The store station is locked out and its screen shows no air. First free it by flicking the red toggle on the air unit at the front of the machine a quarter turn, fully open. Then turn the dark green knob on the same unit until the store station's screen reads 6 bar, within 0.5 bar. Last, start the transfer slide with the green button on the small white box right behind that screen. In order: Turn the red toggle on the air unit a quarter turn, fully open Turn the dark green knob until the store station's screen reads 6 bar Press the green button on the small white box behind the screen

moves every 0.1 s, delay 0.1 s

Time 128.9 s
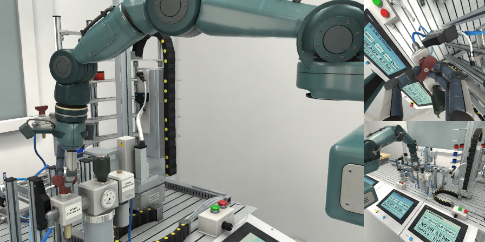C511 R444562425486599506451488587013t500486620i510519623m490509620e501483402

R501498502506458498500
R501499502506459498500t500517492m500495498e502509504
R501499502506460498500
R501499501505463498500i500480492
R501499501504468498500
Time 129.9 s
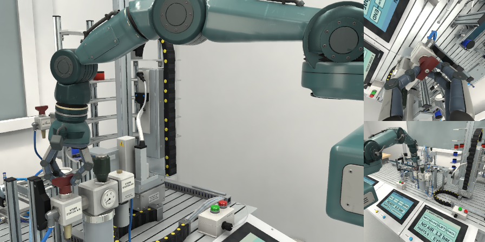C511 R443562426486599507401486495015t500486620i510521623m490508620e503486404

Rt500519490i500477491m500494497
hold
hold
hold
hold
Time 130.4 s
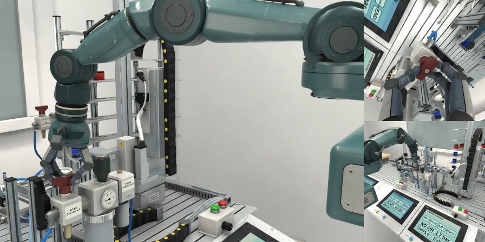C511 R443562426486599506401486495014t500486620i510522623m490508620e503486404

R501499500501496500500
hold
hold
hold
R502499500500501500500t500514494i500483494m500496498
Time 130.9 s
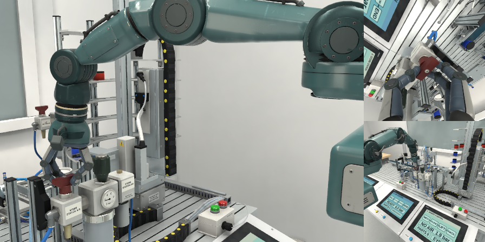C511 R443562426486599507401486495015t500486620i510522623m490508620e503486404

R502498500499504500500t500504499i500495499m500499500
R502492500499503500500t500499500i500501500m500501500
R503485499499502499500t500497500i500503500m500502500
R506474499498503497500t500497500i500504500m500503500
R510469501498504496500t500496500i500505500m500506501
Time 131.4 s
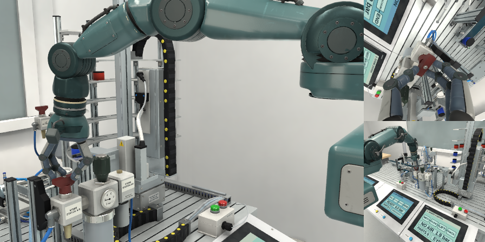C511 R443558425488599506401488502019t500483620i510523623m490509620e503484404

R519472513498505496500t500487501i500511500m500518502
R528480525497506495500t500487501i500508500m500519502
R529490530497506495500t500489501i500505500m500516502
R523498526498506496500t500494501i500501500m500510501
R516502518498505497500
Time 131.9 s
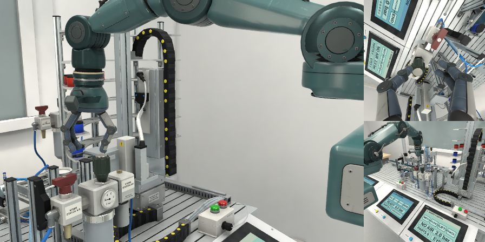C511 R453548434495600502401495512044t500471621i510532623m490527622e507478409

R511501510499503498500
R507500505t500499500
hold
hold
hold
hold
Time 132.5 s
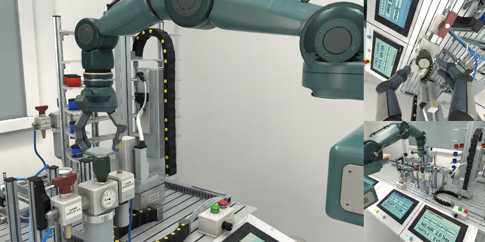C511 R458548440499600501401498517050t500467622i510532623m490531623e509479412

hold
R504499499
hold
R503498500
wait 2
R501505500500501500500
